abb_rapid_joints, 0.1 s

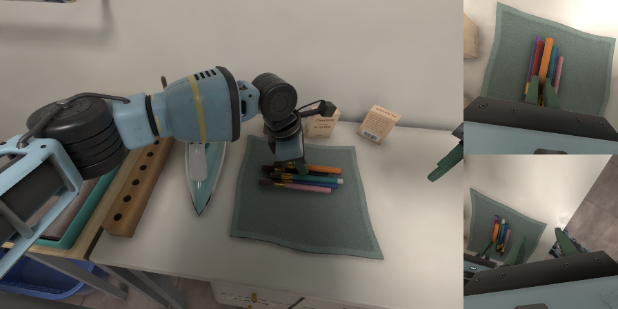R joints 138 62 -93 121 -75 97 -69, 420 -285 1011, 0 0 -100, -79 -62 0, 56. L joints 108 6 -86 72 92 -64 -28, 553 -104 864, 0 -47 -88, -100 0 0, 11. Torso joints 383. Base. Head 9 49. Camera 200 12 1283, 65 10 -75, 15 -99 0
T_ROB_R: MoveAbsJ [138.2,62.2,-93.3,120.9,-75.0,97.1,-68.9], vmax, fine, tool0;
T_ROB_R: g_MoveTo 56.2;
T_ROB_L: MoveAbsJ [108.5,6.3,-86.1,71.8,92.0,-64.5,-27.9], vmax, fine, tool0;
T_ROB_L: g_MoveTo 10.8;
Set_torso [382.9];
Set_base [0.0,0.0,0.0];
Set_head [8.7,48.6];

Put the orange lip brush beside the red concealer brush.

T_ROB_L: g_MoveTo 6.4;
Set_head [8.9,48.6];
